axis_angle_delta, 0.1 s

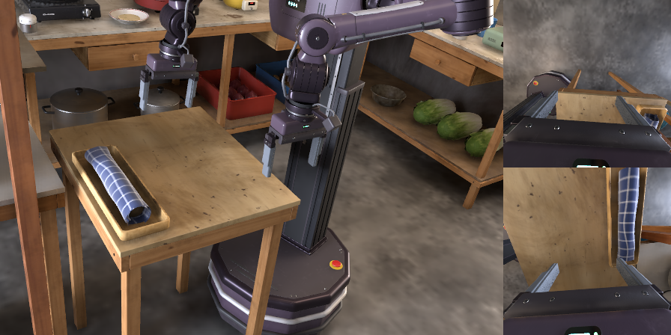R 495 -135 181, 8 -3 -100, 93 -34 9, 110. L 491 237 182, 0 0 -100, 94 -34 0, 110. Camera 1340 706 774, -70 -47 -54, -61 78 12

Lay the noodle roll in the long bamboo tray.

done
